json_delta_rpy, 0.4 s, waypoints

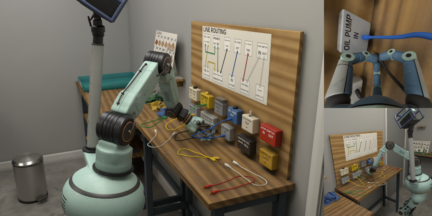R 536 242 27, 69 -42 -58, -50 30 -81, 7, tips 0 -9 129, 12 5 132, -13 4 132. Base. Camera -280 -1251 714, 32 90 -29, 94 -35 -2

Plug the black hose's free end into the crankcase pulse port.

{"arm": {"position": {"x": 0.4, "y": -0.8, "z": 15.7}, "rotation": {"roll": 1.6, "pitch": 2.6, "yaw": 0.0}, "grip": 0.00, "thumb": {"thumb_x": 0.0, "thumb_y": 0.5, "thumb_z": 0.5}, "index": {"index_x": -14.0, "index_y": -3.0, "index_z": -10.0}, "middle": {"middle_x": 13.5, "middle_y": -1.5, "middle_z": -9.0}}}
